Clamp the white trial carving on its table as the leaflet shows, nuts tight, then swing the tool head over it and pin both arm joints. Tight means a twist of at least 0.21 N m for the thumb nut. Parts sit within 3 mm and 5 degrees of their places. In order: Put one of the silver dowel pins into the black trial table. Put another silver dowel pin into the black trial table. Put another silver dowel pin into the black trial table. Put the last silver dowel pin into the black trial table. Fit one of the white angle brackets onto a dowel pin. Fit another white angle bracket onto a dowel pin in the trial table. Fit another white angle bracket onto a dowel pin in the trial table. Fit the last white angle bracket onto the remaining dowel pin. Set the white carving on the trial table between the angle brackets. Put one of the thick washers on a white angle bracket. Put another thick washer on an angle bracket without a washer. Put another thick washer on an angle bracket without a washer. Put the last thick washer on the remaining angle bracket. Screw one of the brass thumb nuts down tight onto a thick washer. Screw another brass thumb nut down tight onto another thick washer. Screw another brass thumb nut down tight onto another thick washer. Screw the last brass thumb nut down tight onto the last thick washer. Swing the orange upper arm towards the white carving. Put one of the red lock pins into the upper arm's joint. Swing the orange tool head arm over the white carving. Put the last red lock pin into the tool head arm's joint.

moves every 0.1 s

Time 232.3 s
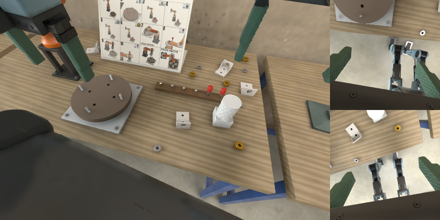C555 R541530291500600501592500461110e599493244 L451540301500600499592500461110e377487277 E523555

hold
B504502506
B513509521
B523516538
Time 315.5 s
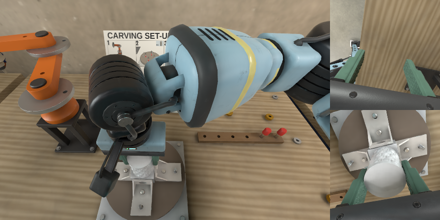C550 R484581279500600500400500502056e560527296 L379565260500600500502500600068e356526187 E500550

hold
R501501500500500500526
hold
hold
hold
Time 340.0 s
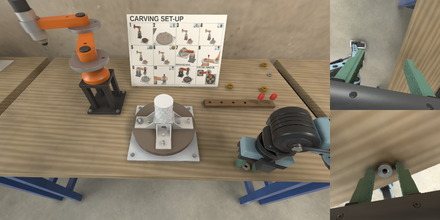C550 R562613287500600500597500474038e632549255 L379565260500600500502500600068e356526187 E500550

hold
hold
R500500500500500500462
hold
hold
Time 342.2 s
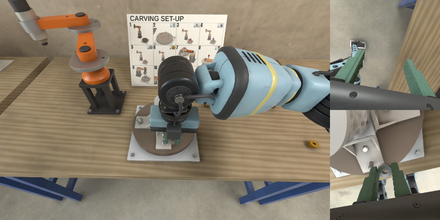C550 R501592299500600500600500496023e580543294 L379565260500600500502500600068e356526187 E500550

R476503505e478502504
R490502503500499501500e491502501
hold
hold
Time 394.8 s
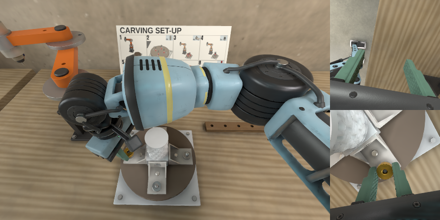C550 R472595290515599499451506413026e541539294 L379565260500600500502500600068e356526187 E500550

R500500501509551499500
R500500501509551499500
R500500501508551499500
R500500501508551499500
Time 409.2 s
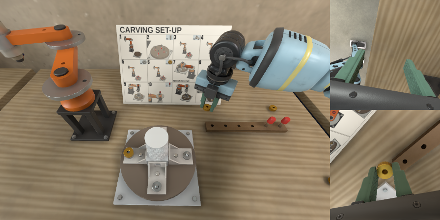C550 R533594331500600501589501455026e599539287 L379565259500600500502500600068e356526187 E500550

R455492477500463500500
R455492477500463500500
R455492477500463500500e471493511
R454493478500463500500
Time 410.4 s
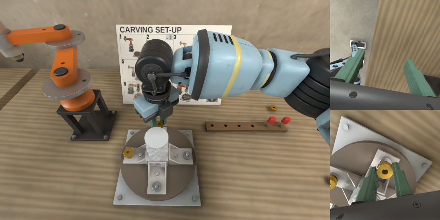C550 R493590311500600500578500563026e569537296 L379564259500600500502500600068e356526187 E500550

R501503500
R501506501501500500500
R501508501
R500508500
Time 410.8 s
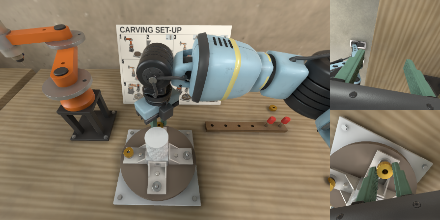C550 R493593311500600501578500563026e569538296 L379564259500600500502500600068e356526188 E500550

hold
R500502501
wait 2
R500501501492500500500
R500500500485503500500
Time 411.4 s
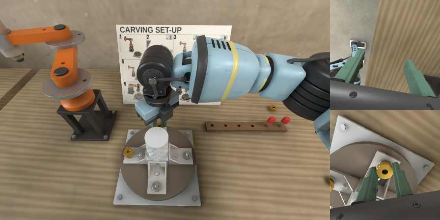C550 R493593311500600496578502563026e568539296 L379564259500600500502500600068e356526188 E500550

R500500500489522498500
R500500501496542495500
R500500501500550494500e501495500
R500500501501551493500
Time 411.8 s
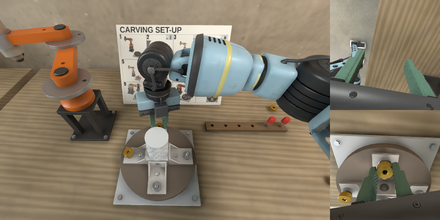C550 R493594311500599486599502516026e567540296 L379564259500600500502500600068e356526187 E500550

R500500501500551492500
R501500501500552492500
R501500501500552492500
R500500501500551492500e499493500
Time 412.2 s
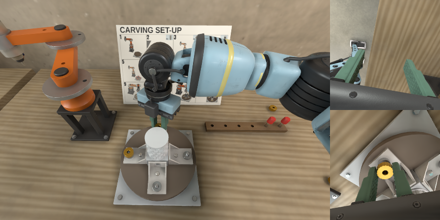C550 R493594311499599487581493441026e568539296 L379565260500600500502500600068e356526187 E500550

R500500501499552491500
R500500501499552491500
R500500501499551492500
R500500501500551492500
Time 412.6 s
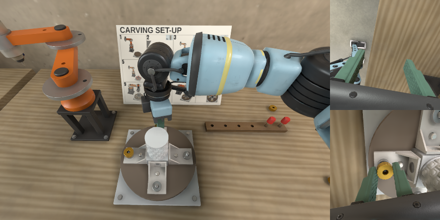C550 R493594311500599486515487402027e567536296 L379565260500600500502500600068e356526188 E500550

R500500501500552492500e499492500
R500500501500552492500
R500500501500551493500
R500500501500551493500
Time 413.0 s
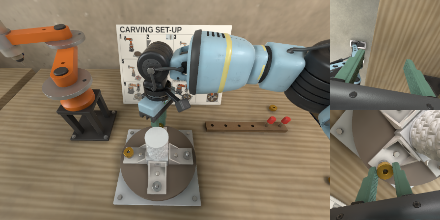C550 R493594311500599487440489421026e567533296 L379564259500600500502500600068e356526187 E500550

R500500501499552493500
R500500501499552492500
R500500501500551492500e499489499
R500500501500551492500
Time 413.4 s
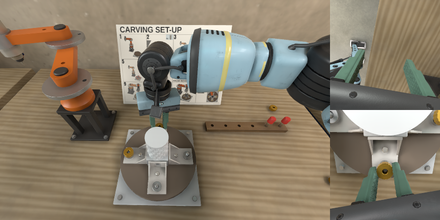C550 R493594311500599486401498487026e567531296 L379564259500600500502500600068e356526187 E500550

R500500501500551492500
R500500501500551492500
R500500501500552491500
R500499500500552491500
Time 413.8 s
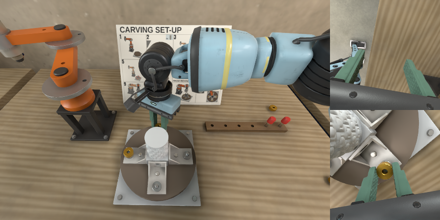C550 R493594311499599486421508561026e566528296 L379564259500600500502500600068e356526187 E500550

R500499500500551491500
R500499500499548492500
R500499501499530496500
hold
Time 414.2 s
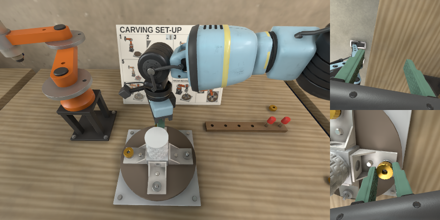C550 R493594311499599487475513596026e566525295 L379564259500600500502500600068e356526187 E500550

hold
R500499501500500499500
hold
hold
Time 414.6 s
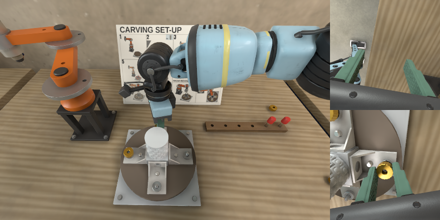C550 R493594311500599487476513596026e565524295 L379564259500600500502500600068e356526187 E500550

R500499501500500500511
hold
hold
hold
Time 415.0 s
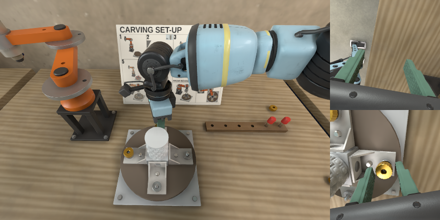C550 R493594311500599487476513596037e566524295 L379564259500600500502500600068e356526187 E500550

R500501499499496501500
R500501499499478503500
R500500500500459506500
R500500500501451507500
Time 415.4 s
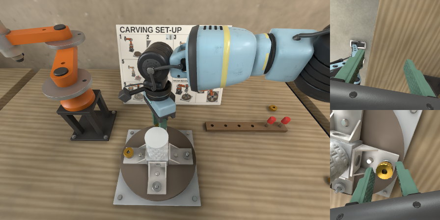C550 R493594311500599486446512583037e566526296 L379564259500600500502500600068e356526187 E500550

R500500500500449507500e502505500
R500500500500449508500
R500500500500449508500
R500501500500449507500
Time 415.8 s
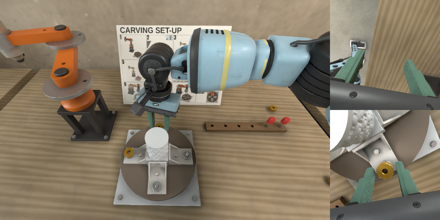C550 R493594311500599486402503522037e567530296 L379565260500600500502500600068e356526187 E500550

R499500500500449507500
R500500500500449508500
R500500500501449508500
R500500500501449507500
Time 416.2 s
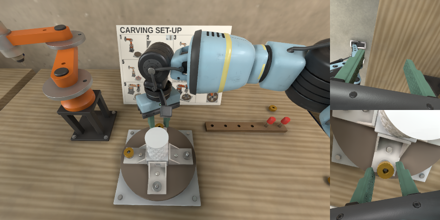C550 R493594311500599486416492447037e567533296 L379565260500600500502500600068e356526187 E500550

R500500500500449507500
R500500500500450507500e501502500
R500500500500449508500
R500500500500449508500
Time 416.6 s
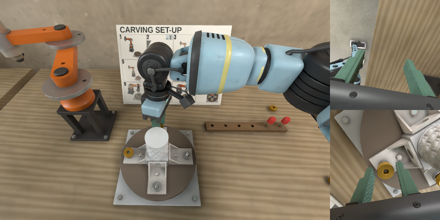C550 R493594311500599486479487403037e567535296 L379565259500600500502500600068e356526187 E500550

R500500500500449507500
R500500500500449507500
R500500500500449507500
R501500500500449507500
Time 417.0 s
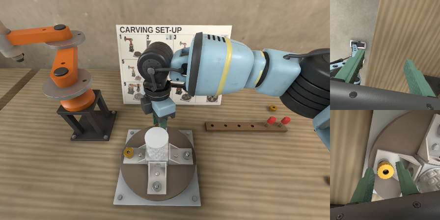C550 R493594311500599487554488417037e567538296 L379564259500600500502500600068e356526187 E500550

R500500500500449508500
R500500500500450508500e501501500
R500500500500449507500
R500500500500449507500
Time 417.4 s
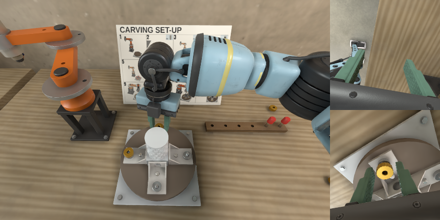C550 R493594311500599487598497479037e567539296 L379565259500600500502500600068e356526187 E500550

R500500500500449507500
R500500500500449507500
R500500500500449507500
R500501500500450508500
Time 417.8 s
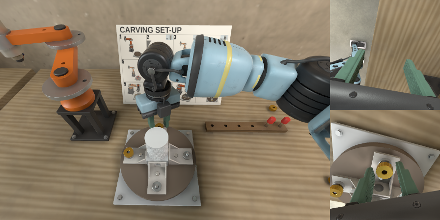C550 R493594311500599486584507553037e567541296 L379565259500600500502500600068e356526187 E500550

R500501500500453507500
R500500500500471504500
R499499500500490501500
R500500500
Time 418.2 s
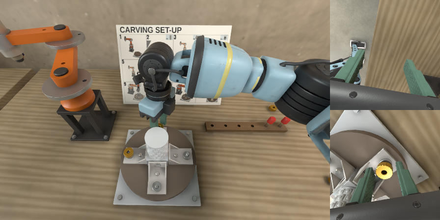C550 R493594311500599486552512585037e567542296 L379565259500600500502500600068e356526187 E500550

R500500500500500500500
R500500500500500500463
R500500500
hold
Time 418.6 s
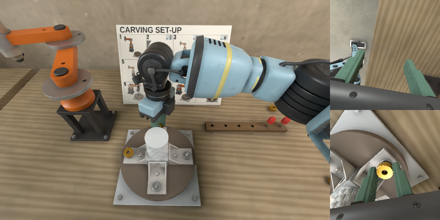C550 R493594311500599486551512585027e567542296 L379565259500600500502500600068e356526187 E500550

hold
R500500501500504500500
R500500501500523497500
R500500501500542494500e501494500
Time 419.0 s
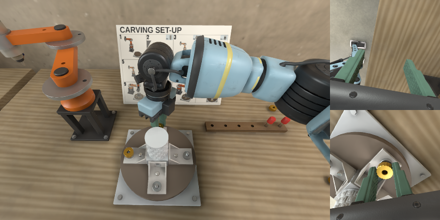C550 R493594311500599486564511576026e567542296 L379565259500600500502500600068e356526187 E500550

R500500501500551493500
R500501500500553492500
R501501500500553492500
R501500500500553493500
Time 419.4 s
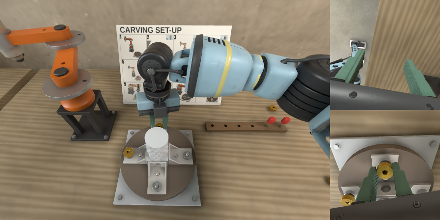C550 R493594311500599487600501509026e567540296 L379565259500600500502500600068e356526187 E500550

R500500500500553492500
R500500500499553491500
R500500500499553491500e499492500
R500500500500553492500
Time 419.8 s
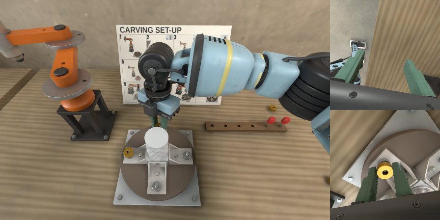C550 R493594311500599486575491434026e567538296 L379565259500600500502500600068e356526187 E500550

R500500500500552492500
R500500500499553492500
R500500500499553492500
R500500501499553492500
